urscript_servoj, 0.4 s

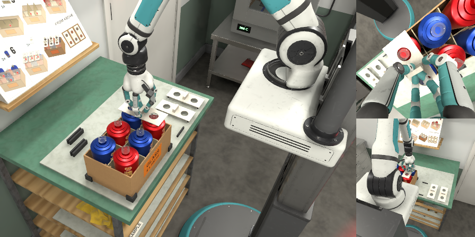R joints -12 38 116 5 32 8, 482 102 217, -12 2 -99, 99 0 -12, 8, tips 0 -15 148, 35 -11 147, 6 8 146, -6 8 146, -35 -11 147. Torso joints 945. Base. Camera 42 810 967, 28 -67 -69, -89 -44 6
servoj([-0.2100, 0.6688, 2.0245, 0.0793, 0.5604, 0.1432])
rq_move(242)
set_thumb([0.000, -0.015, 0.148])
set_index([0.035, -0.011, 0.147])
set_middle([0.006, 0.008, 0.146])
set_ring([-0.006, 0.008, 0.146])
set_little([-0.035, -0.011, 0.147])
set_torso([0.945])
set_base([0.000, 0.000, 0.0000])

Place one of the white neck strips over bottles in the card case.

servoj([-0.2097, 0.6987, 2.0176, 0.0821, 0.5365, 0.1392])
rq_move(255)
set_thumb([0.000, -0.006, 0.144])
set_index([0.034, -0.012, 0.147])
set_middle([0.001, 0.002, 0.141])
set_ring([-0.001, 0.002, 0.141])
set_base([0.000, 0.000, 0.0001])
